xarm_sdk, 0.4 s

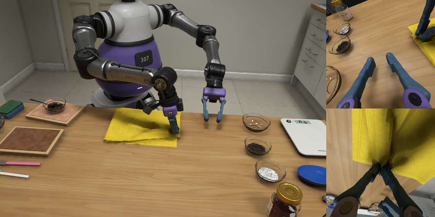R 671 -243 775, 14 16 -98, -73 68 1, 3. L 729 -99 797, 54 -62 -57, -75 -66 -1, 30. Camera 1231 -802 1356, -64 56 -53, 65 76 2
right.set_servo_cartesian([671.4, -243.1, 775.4, 179.5, 12.1, -132.9])
right.set_gripper_position(27)
left.set_servo_cartesian([729.1, -99.1, 797.1, -179.4, -55.0, -49.5])
left.set_gripper_position(251)

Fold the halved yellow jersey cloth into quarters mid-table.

right.set_servo_cartesian([681.7, -253.0, 774.1, 177.0, 13.6, -134.0])
right.set_gripper_position(0)
left.set_servo_cartesian([729.1, -99.2, 797.1, -179.4, -55.0, -49.5])
